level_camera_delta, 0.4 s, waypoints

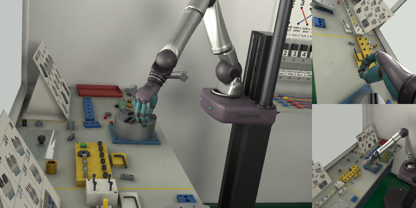R 17 499 1392, 0 100 0, -59 0 -81, 11, tips 15 35 124, 24 60 125, 7 61 126, -10 43 55, -22 42 51. Base. Camera 631, 3 30 95, 99 -11 0

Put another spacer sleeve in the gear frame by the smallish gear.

R504485665501503499489t500510497i499497499m499493497r500500500l500500500
